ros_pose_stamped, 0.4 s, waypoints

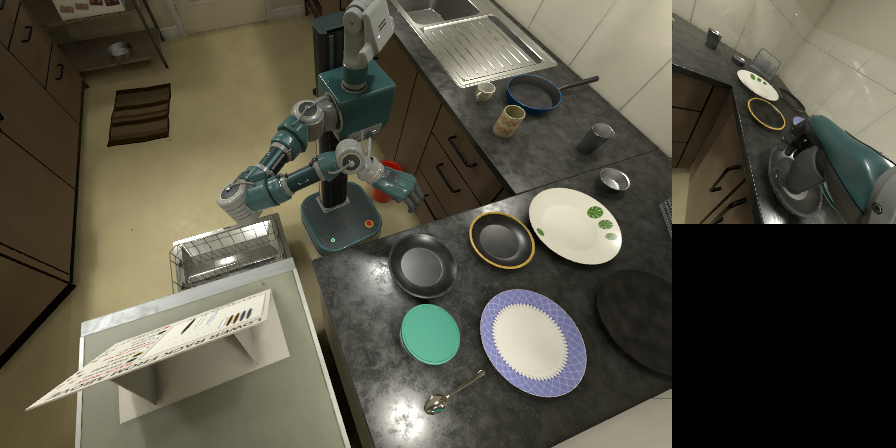R 431 -35 999, 22 27 -94, 65 68 35, 26, tips 15 26 124, 21 67 125, 4 67 125, -12 67 122, -27 69 109. Base. Camera 769 -432 1729, -43 22 -88, 45 89 1
pose: {position: {x: 0.4312, y: -0.0348, z: 0.9990}, orientation: {x: 0.365, y: 0.914, z: 0.169, w: 0.054}}
gripper: {position: 0.0256}
thumb: {thumb_x: 0.0153, thumb_y: 0.0265, thumb_z: 0.1242}
index: {index_x: 0.0208, index_y: 0.0674, index_z: 0.1254}
middle: {middle_x: 0.0042, middle_y: 0.0668, middle_z: 0.1253}
ring: {ring_x: -0.0122, ring_y: 0.0674, ring_z: 0.1216}
little: {little_x: -0.0273, little_y: 0.0691, little_z: 0.1095}
base: {forward: 0.0000, left: 0.0000, turn_left: 0.000}

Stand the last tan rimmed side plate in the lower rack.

pose: {position: {x: 0.4974, y: 0.1117, z: 0.9893}, orientation: {x: 0.434, y: 0.863, z: 0.232, w: 0.116}}
thumb: {thumb_x: 0.0151, thumb_y: 0.0265, thumb_z: 0.1243}
index: {index_x: 0.0208, index_y: 0.0676, index_z: 0.1249}
middle: {middle_x: 0.0041, middle_y: 0.0667, middle_z: 0.1253}
ring: {ring_x: -0.0122, ring_y: 0.0679, ring_z: 0.1216}
little: {little_x: -0.0273, little_y: 0.0690, little_z: 0.1094}
base: {forward: 0.0000, left: 0.0000, turn_left: -0.001}
